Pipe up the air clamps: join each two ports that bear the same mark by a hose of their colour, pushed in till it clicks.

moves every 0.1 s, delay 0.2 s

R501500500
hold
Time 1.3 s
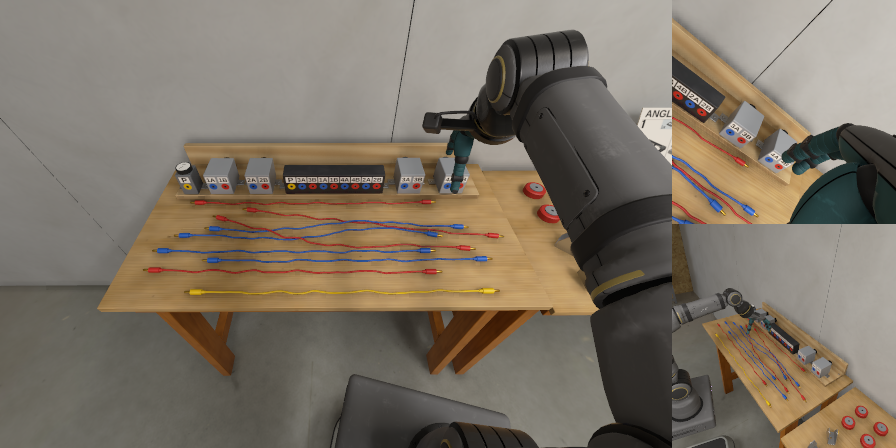C549 R546570348500600500524500597081t513490603i520589604m505590605e542542246 E514549

Ri501500500
Rm501500500
Ri502500500m502500500
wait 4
R500500501i500499500
R496503503t500506501i500491501m500494500
R492505504t500511501i500486501m500488500
R493505504t500512501i500487500m500488500
R496503502t500512500i500489500m500488500
Rt500511500i500488500m500488500
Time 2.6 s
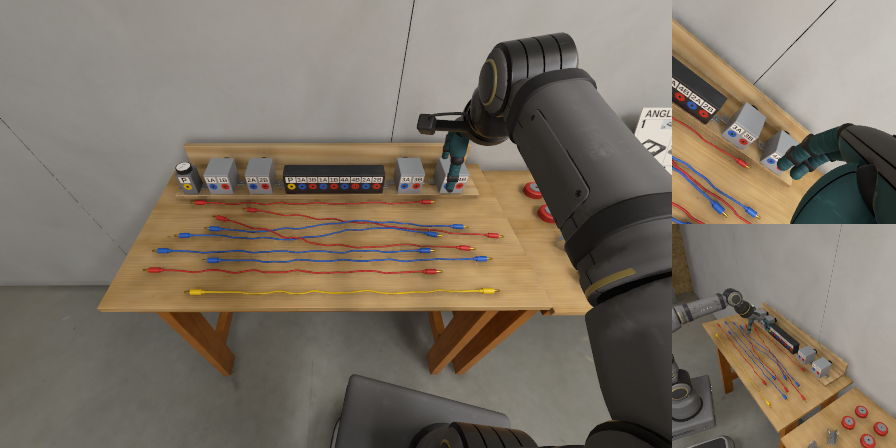C549 R544572349500600500524500597065t513500605i520575605m505579605e542542247 E514549

Rt500512500i500488500m500488500
Rt500512500i500488500m500488500
Rt500511500i500495500m500489500
Rt500509500i500496500m500495500
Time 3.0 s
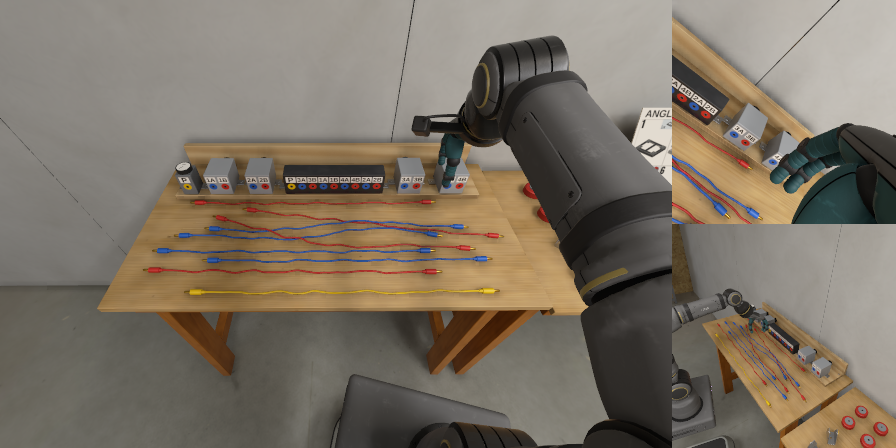C549 R544572349500600500524500597037t513513605i520561605m505564605e542542247 E514549

R502499501t500503500m500496500
Ri500499500m500499500
Rt501507498i500495499m500495499
Rt500502500i500499500m500499500
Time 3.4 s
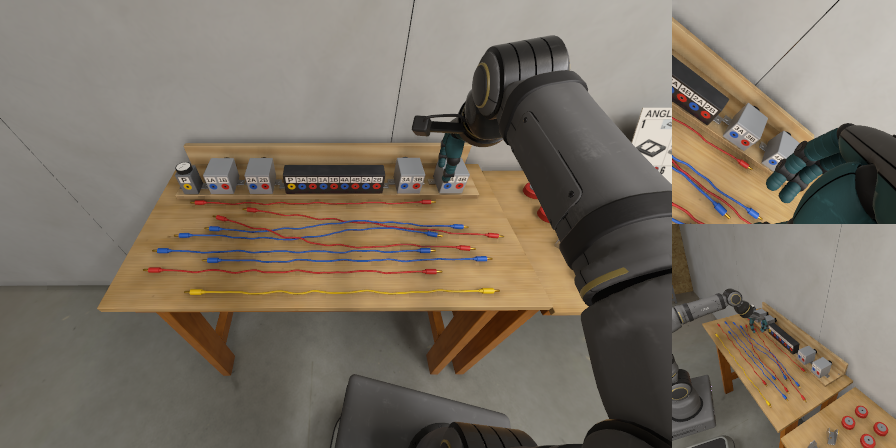C549 R544572350500600500524500597025t513520605i520557605m505558605e542542247 E514549

hold
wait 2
R501498501
R501492501e500492500
R501483501e500483500
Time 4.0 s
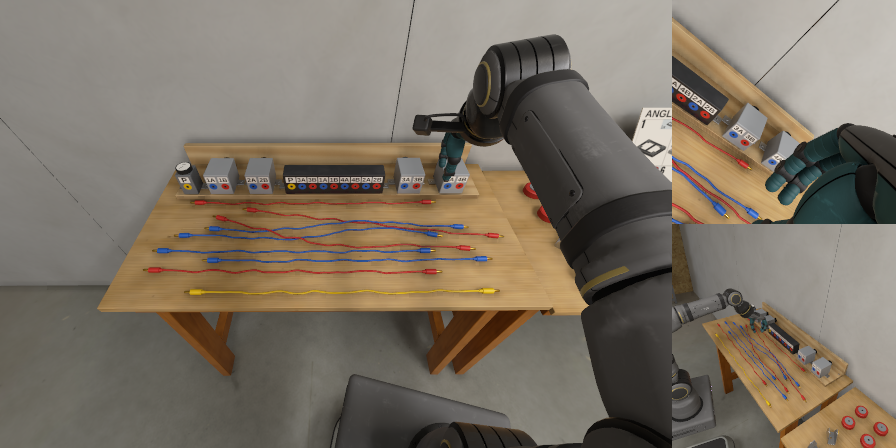C549 R544572350500600500524500597022t513522605i520556605m505557605e542542247 E514549

R501473500e500475500
R501468500e500473501
R501469500e500473501
R501471501e500474501
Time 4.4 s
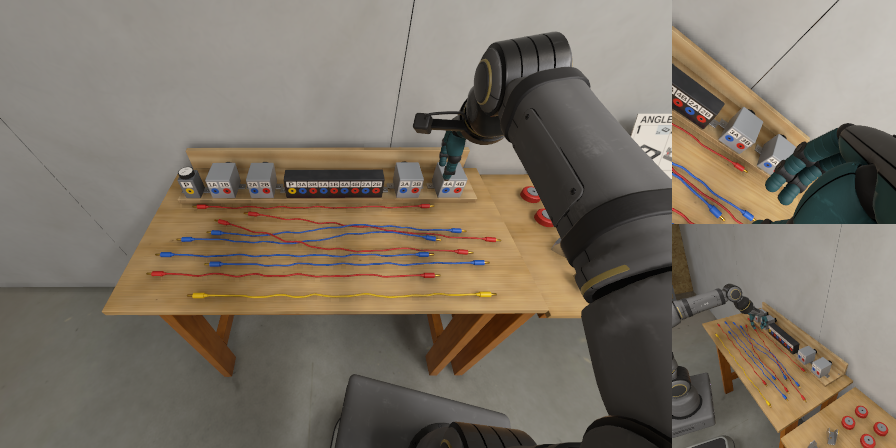C549 R544571350500600500524500597022t513522605i520556605m505557605e542542247 E514549

R501475501e500474500
R501479501e500474499
Re500481498
R501495500
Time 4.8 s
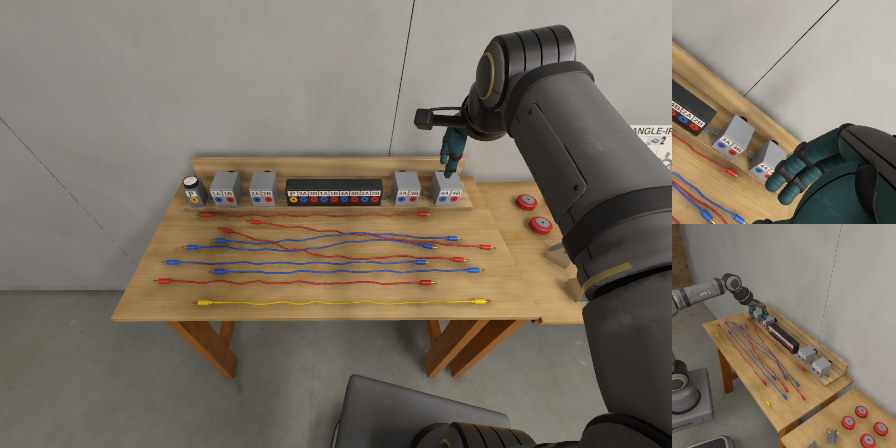C549 R544570350500600500524500597022t513522605i520556605m505557605e542542247 E514549

hold
hold
hold
B503505503
B508515509
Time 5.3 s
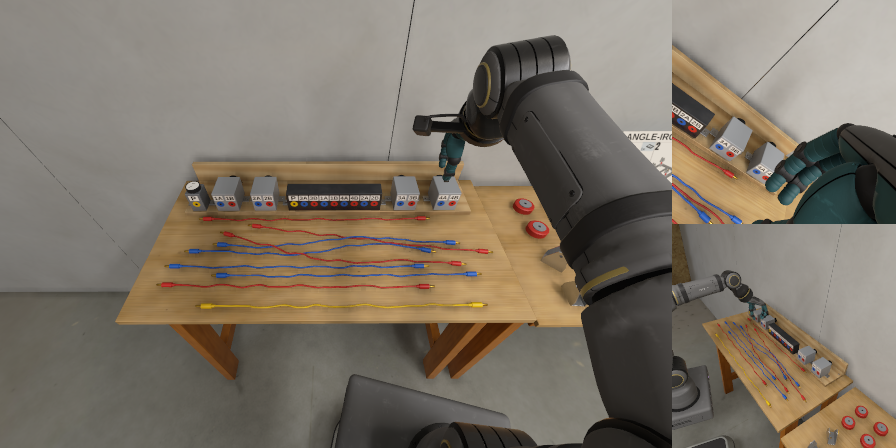C549 R544572350500600500524500597022t513522605i520556605m505557605e542542247 E514549

B514527516
B520538522
B525547528
B529554532
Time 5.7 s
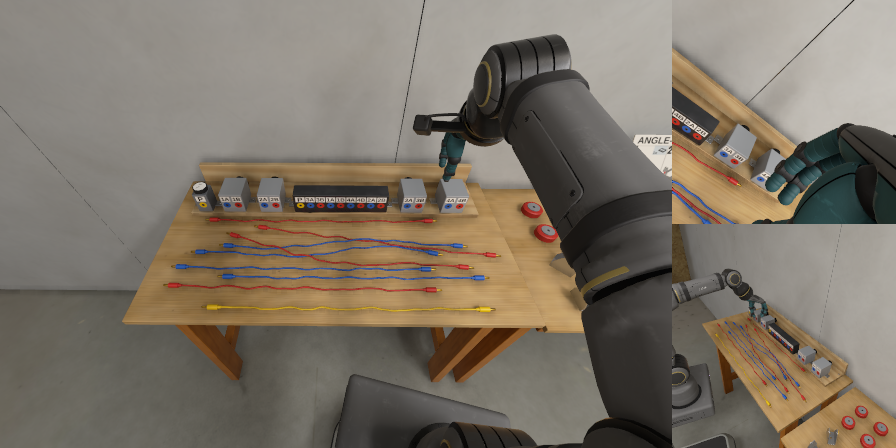C548 R544572350500600500524500597022t513522605i520556605m505557605e541542248 E514549

B530559535
R500500501 B531561536
B531560536
B529556534
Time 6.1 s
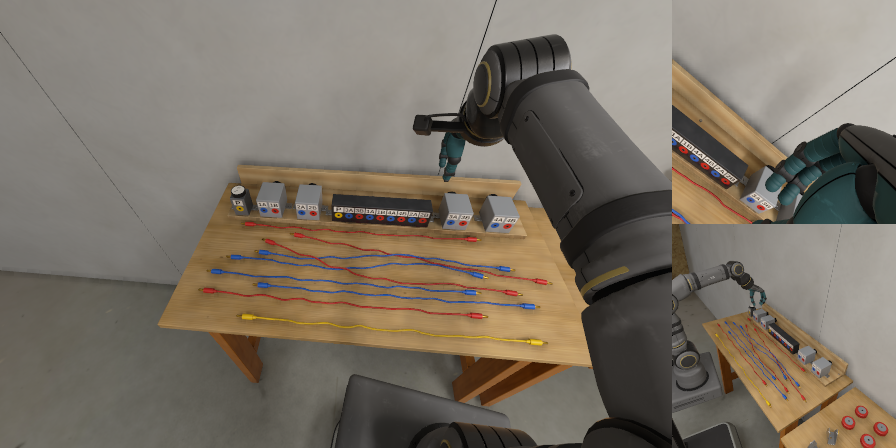C549 R544572350500600500524500597022t513522605i520556605m505557605e539542249 E514549

B526550530
B522542525
B518533519
B512521513
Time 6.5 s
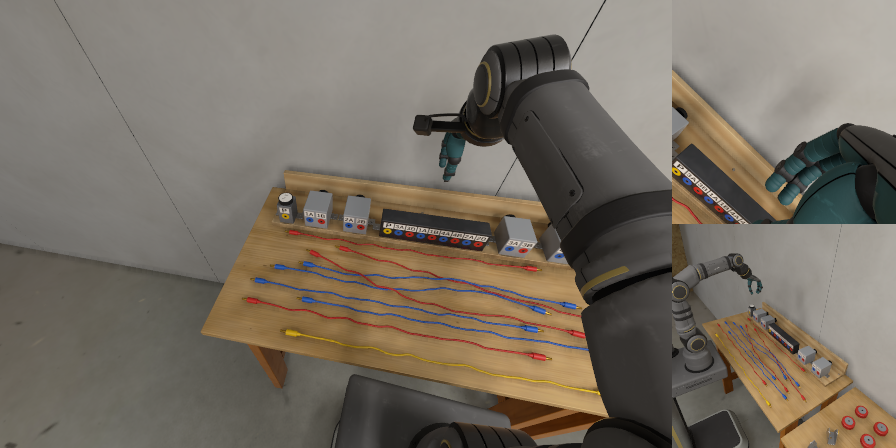C549 R544572349500600500524500597022t513522605i520556605m505557605e541542248 E514549

B505509506
hold
hold
hold
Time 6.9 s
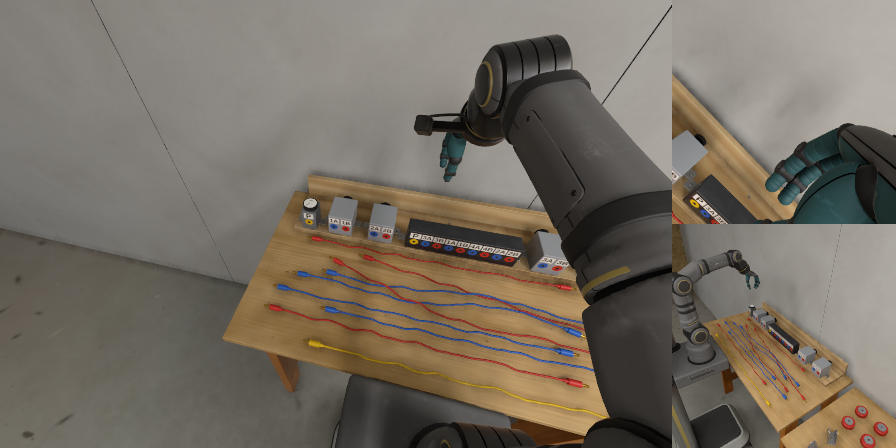C549 R545572349500600500524500597022t513522605i520556605m505557605e543542246 E514549

hold
hold
hold
E498501
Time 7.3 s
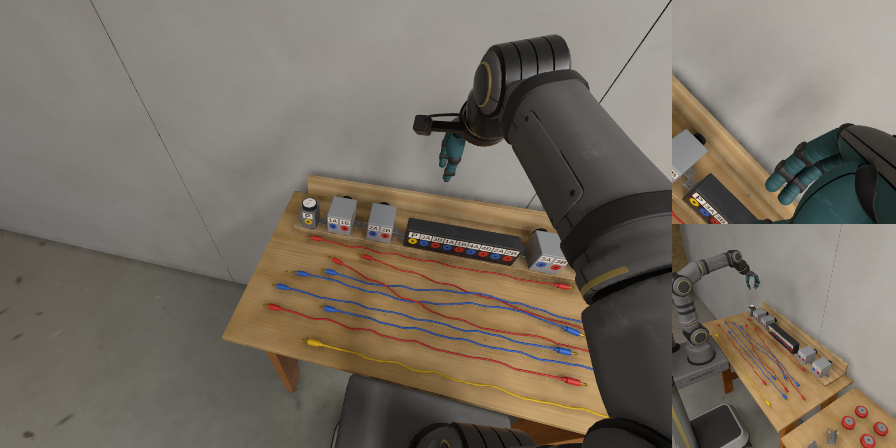C549 R544572350500600500524500597022t513522605i520556605m505557605e542542247 E514549

E481505
E453513
E426520
E414524
E427520
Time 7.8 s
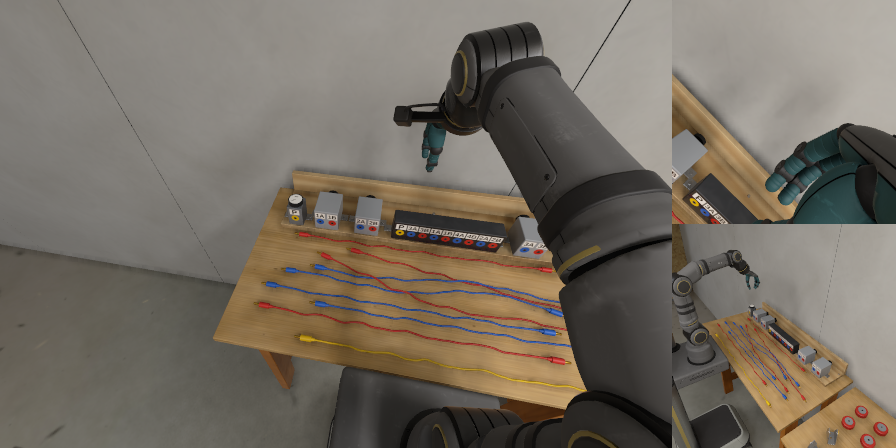C550 R533571354500600500514500599022t513522605i520556605m505557605e540541252 E508550

hold
hold
hold
hold
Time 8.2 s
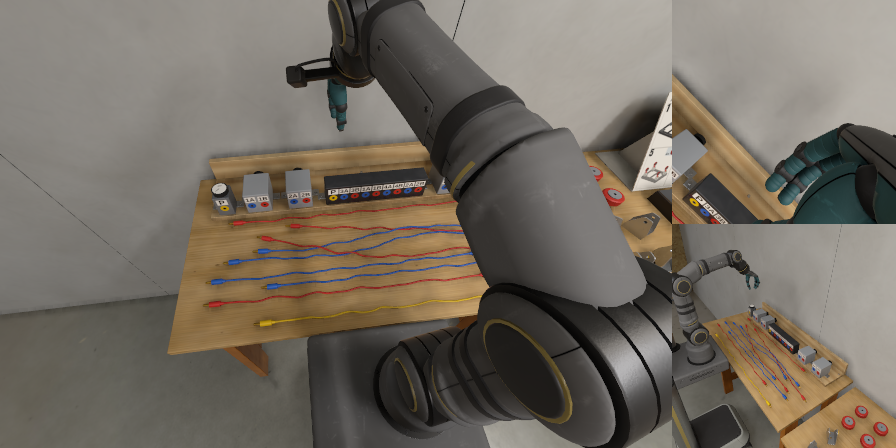C555 R497570360500600500486500599022t513522605i520556605m505557605e533540264 E492555

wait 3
R500501501
R497507505499502501500
R490518512497505502500
R480534520495508504500
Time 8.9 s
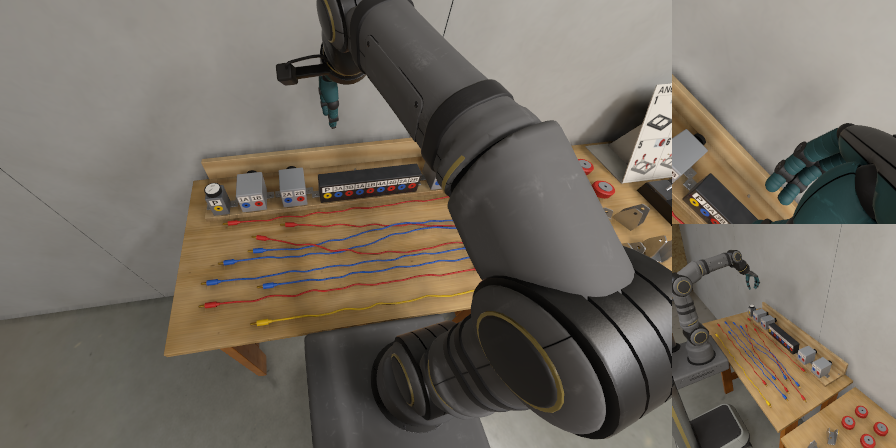C555 R496570360500600500485500599022t513522605i520556605m505557605e533540265 E491555

R468552525494511505500
R456569526494514505500
R446584522495515503500e471508545
R439594515498515501500e458513542
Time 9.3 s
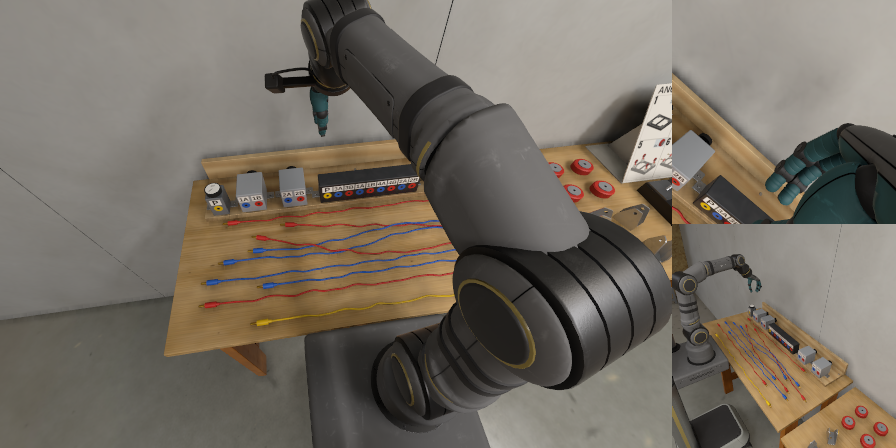C555 R490580366496600495493504600022t513522605i520556605m505557605e530540272 E491555

R434601504501514499500e445519534
R433603494504511498500e437524524
R442592485506508499500e439527512
R452579480508504499500e444527501
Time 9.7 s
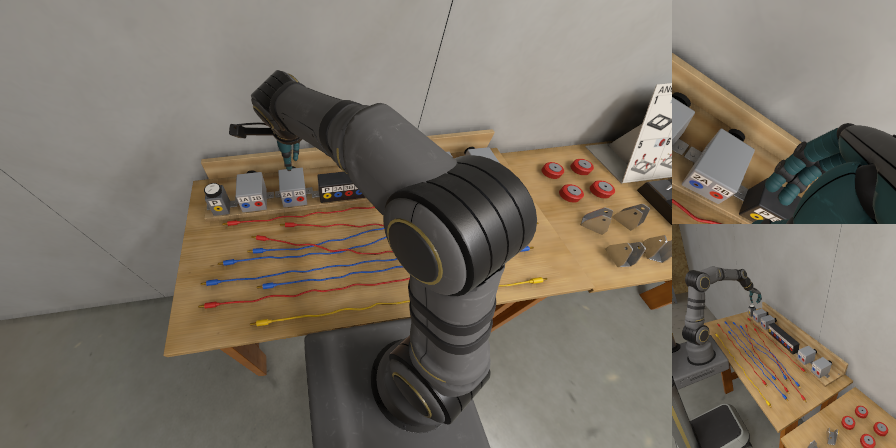C555 R467615371494599492512509599022t513522605i520556605m505557605e513546289 E491555

R462564479508502500500e452525494
R473547482507500500500
R483530488
R493515494
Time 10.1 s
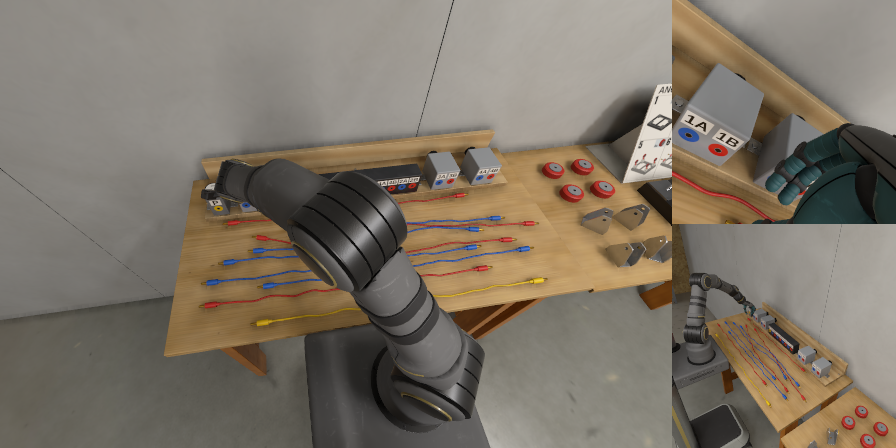C555 R452639365495600500517501598022t513522605i520556605m505557605e499553289 E491555

R498505498
hold
hold
hold
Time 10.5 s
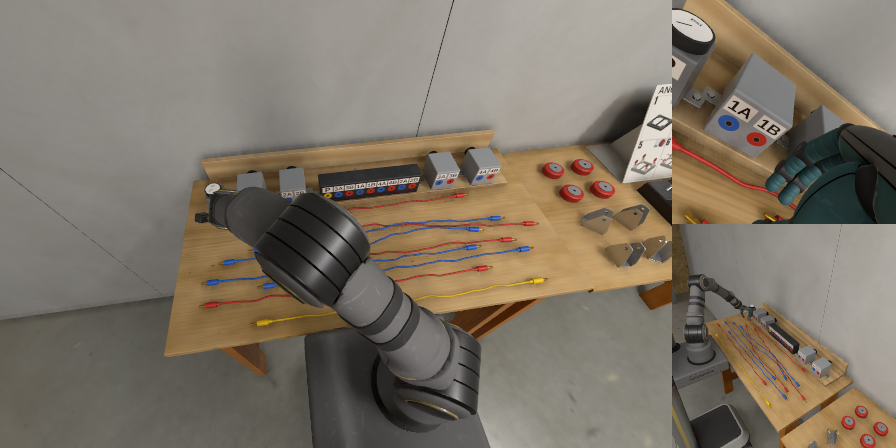C555 R447647362495600503517498598022t513522605i520556605m505557605e493557288 E491555

R501511500
R501523500501500500500
R501531500
R501530500
R501520500
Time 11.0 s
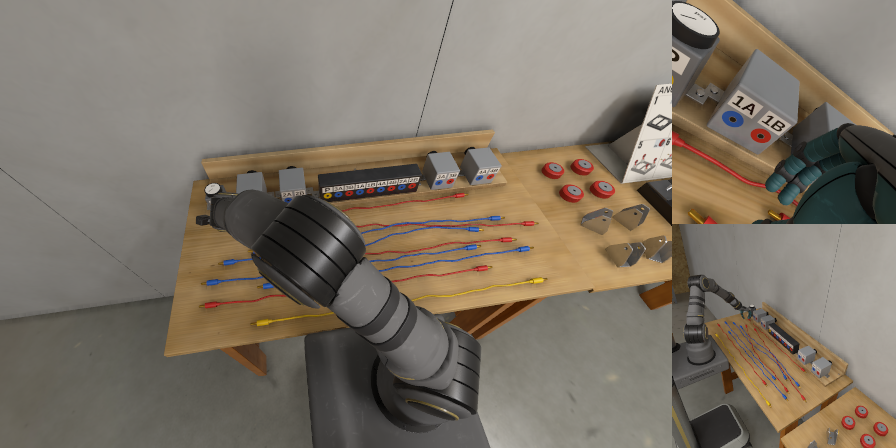C555 R447652362495600504517497598022t513522605i520556605m505557605e489560288 E491555

hold
hold
hold
hold
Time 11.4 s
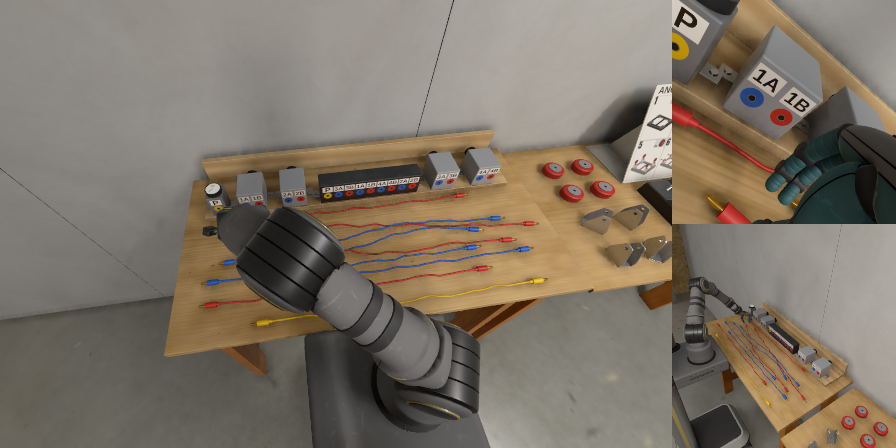C555 R447659362495600504517497598022t513522605i520556605m505557605e487562288 E491555

hold
R500505500500499500500
R499512500500498501500
R499519499
R499523499
R500522500500499500500
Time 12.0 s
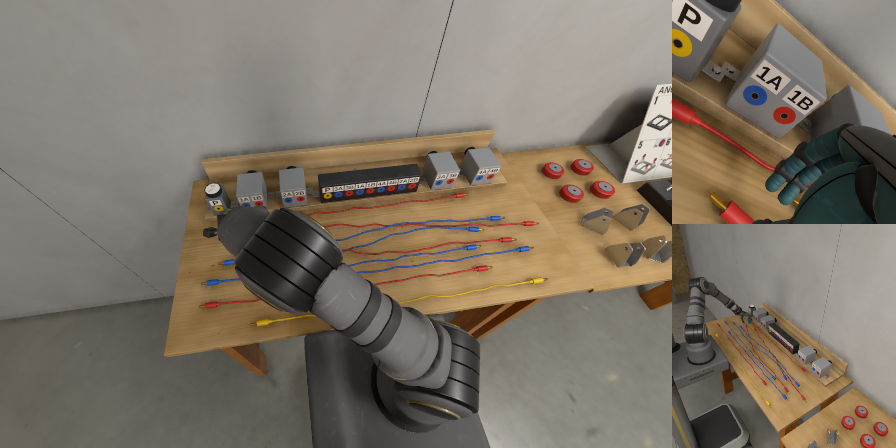C555 R447661362494600504516497599022t513522605i520556605m505557605e485564288 E491555

R501518501
R501510501
hold
hold
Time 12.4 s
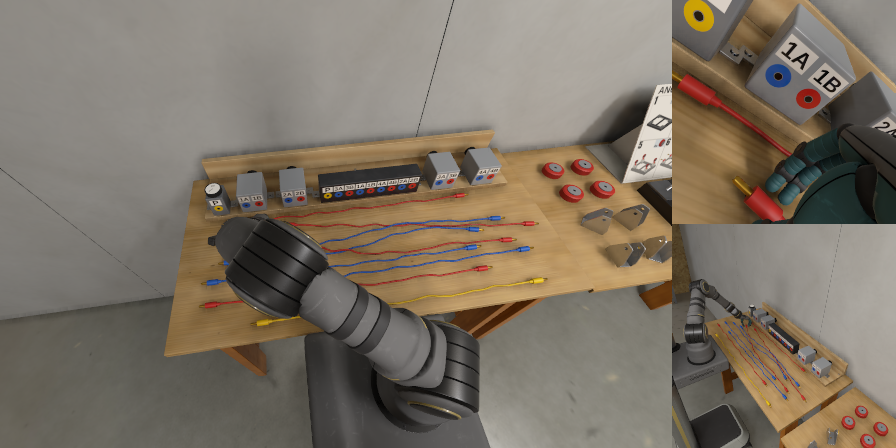C555 R447668362494600504515497599022t513522605i520556605m505557605e482568288 E491555

hold
R501502501t500504500i500495500m500495500
R501501501500501500500
Rt500505500i500495500m500495500
R501501501t500506500i500494500m500495500
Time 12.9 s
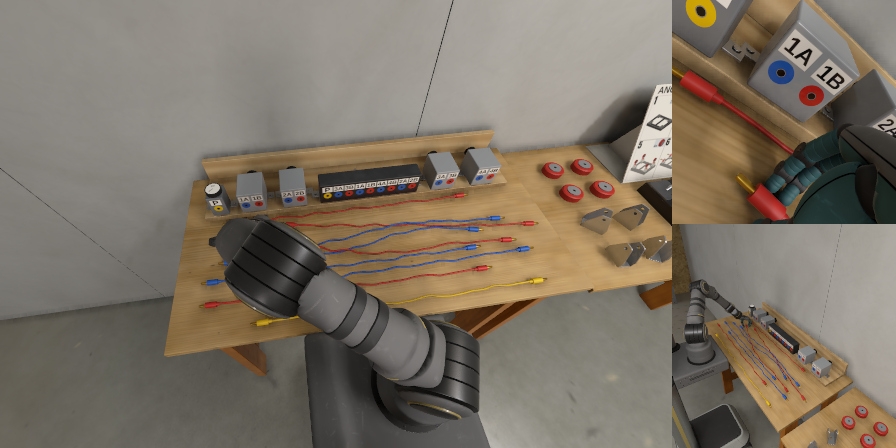C555 R446668362494600504515497599017t513523605i520553605m505553605e482568289 E491555

R501501501500501500500t500506500i500494500m500495500
R501499501t500507500i500494500m500494500
R503489501500503500500t500506498i500497499m500498499
R506477502500506500500t501513496i499495498m500496498
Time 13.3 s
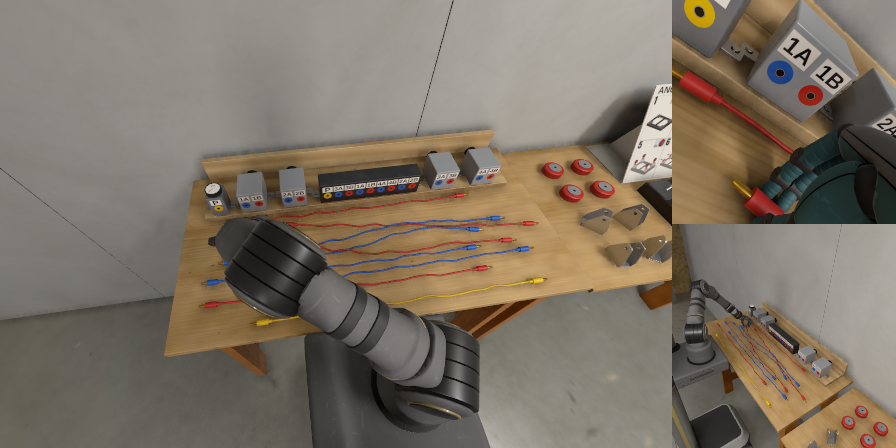C555 R446668362494600504516497599011t513525606i520549606m505549606e482568289 E491555

R517462505500512500500t502518493i498493496m499493495
R531454508500517500500t502519493i498491496m499492495
R548457512499522500500
R560465514499524500500
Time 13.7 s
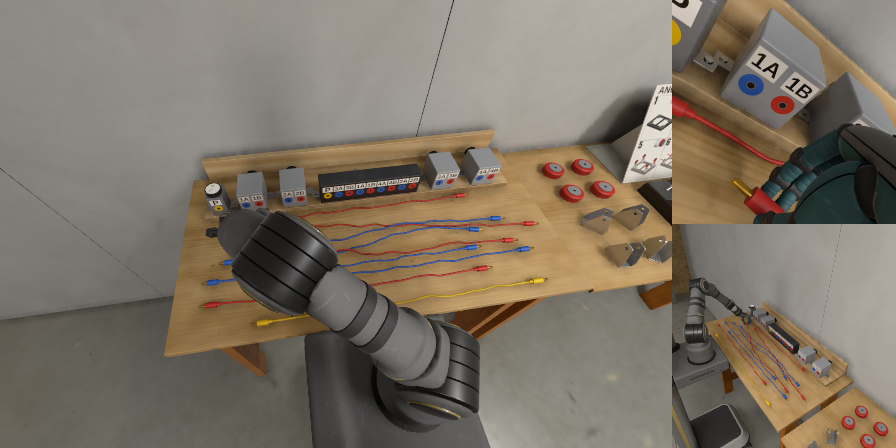C555 R451658363494600504527497596009t513527605i520548605m505549605e487562288 E491555

R568477517499525500500m500492497
R572484517499526500500
R574490518499526500500
R574494518499526500500
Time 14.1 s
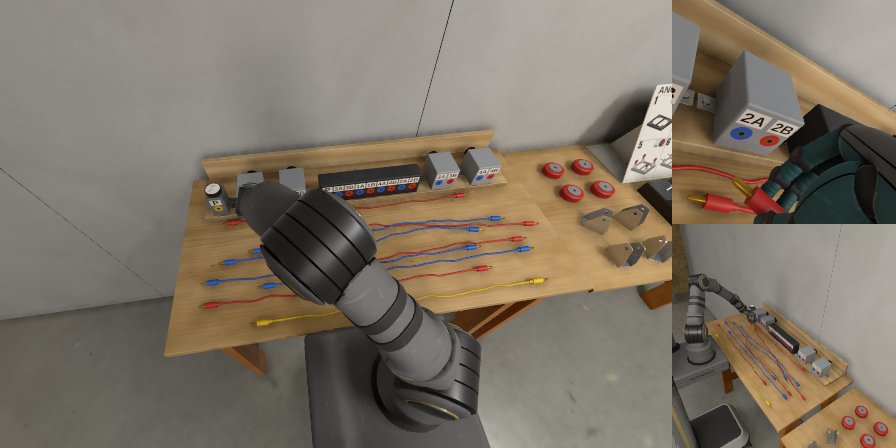C555 R473648368495600505554498584009t513527605i521548605m505549605e496555289 E491555

R574497518500525500500
R574499518500525499500
R574502518500525499500
R573504518500525500500
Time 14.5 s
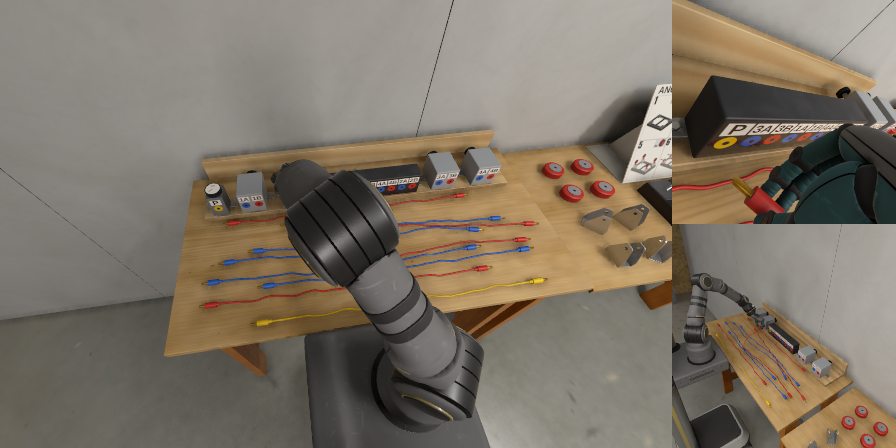C555 R498646374496600506577499564008t513527605i521548605m505549605e500553293 E491555

R573506518500525500500
R572508518500525501500
R568512519500524500500
R561517519500522500500
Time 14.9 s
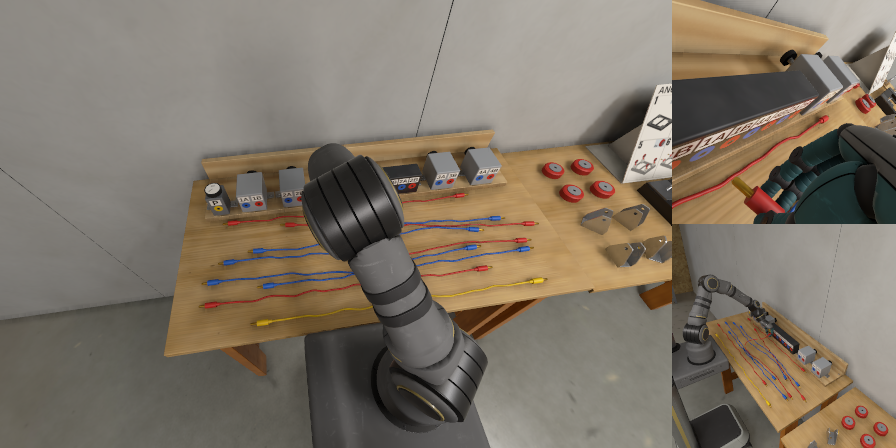C555 R523648381498600506593499538008t513527605i521548605m505549605e503556301 E491555

R544522518500516500500
R526524515500510500500
R511518510
hold
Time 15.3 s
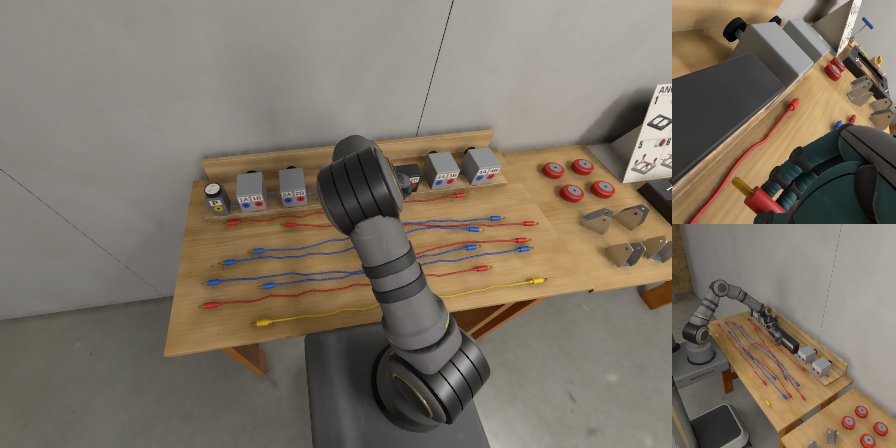C555 R540655387499600506599500517008t513527605i521548605m505549605e505564313 E491555

hold
hold
hold
hold
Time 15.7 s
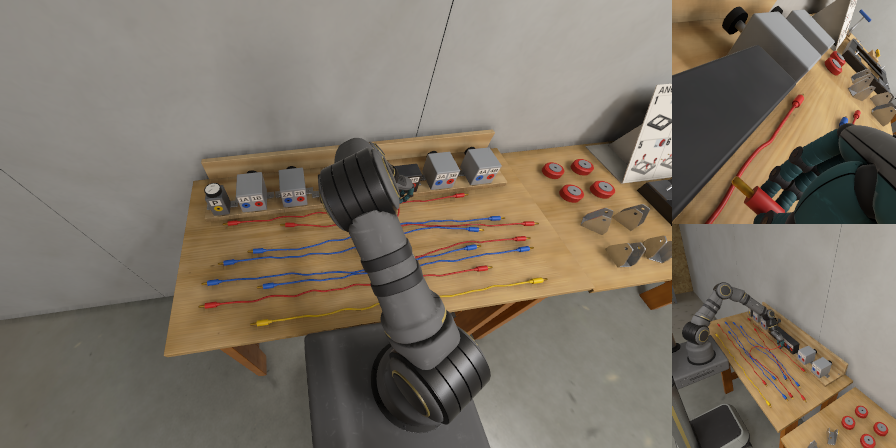C555 R541658388499600506599500515008t513527605i521548605m505549605e505566315 E491555

R500499499
hold
hold
hold
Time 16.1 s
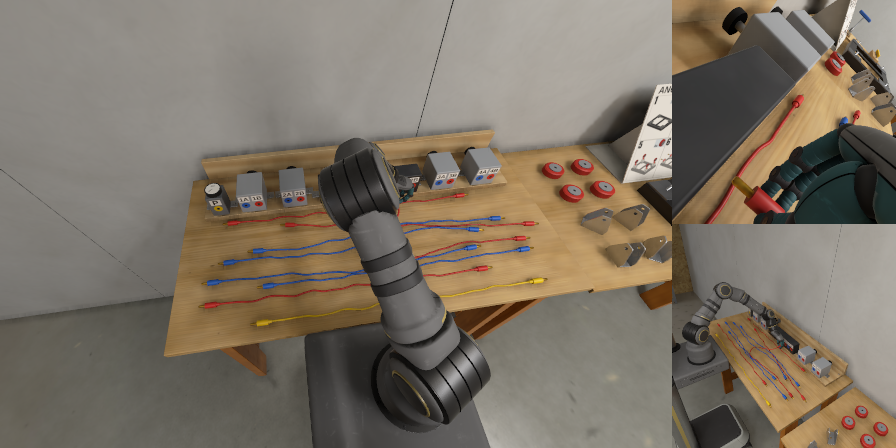C555 R541657388499600506599500516008t513527605i521548605m505549605e505566314 E491555

R501500502499502500500t503520493i497489496m499491495
R502500504498504500500t503522491i497488495m499490494
R502500507
R501500509m500490495
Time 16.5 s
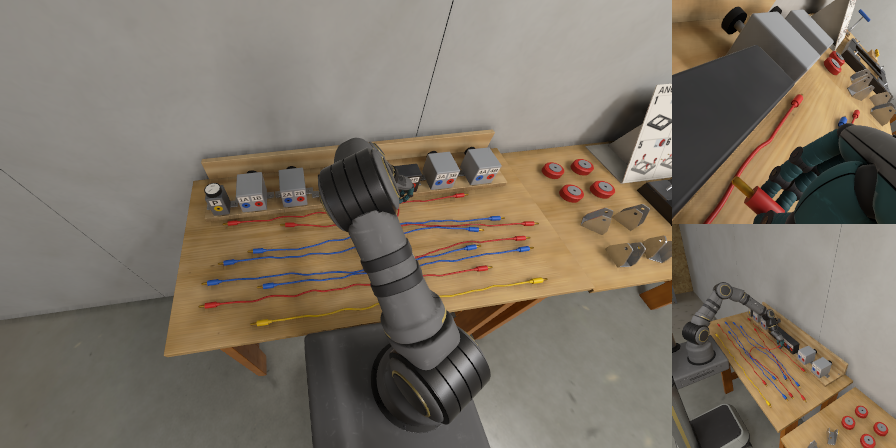C555 R541657388500600506599500514008t513527605i520548605m505548605e505567315 E491555

R499500509
R499500509
R499500510
R499500511
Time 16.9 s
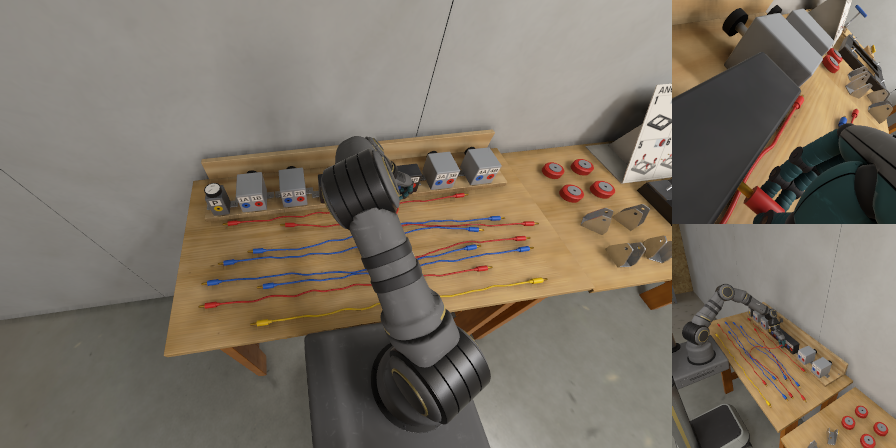C555 R541657391500600505599500512008t513527605i521548605m507548605e506569317 E491555

R499499509
hold
Rt506523491i497490496
hold
